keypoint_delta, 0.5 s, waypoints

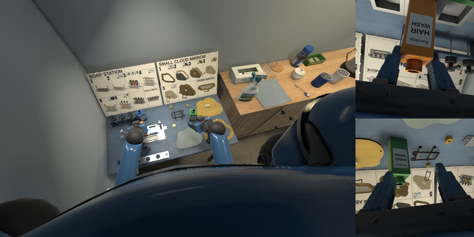R 103 770 369, -33 77 55, -86 0 -52, 66. L -226 776 350, -16 76 63, -97 0 -24, 44. Base. Camera 902, 0 89 45, 100 0 0

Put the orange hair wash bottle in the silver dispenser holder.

R500500500 L500518501510501501489501496 B500500500
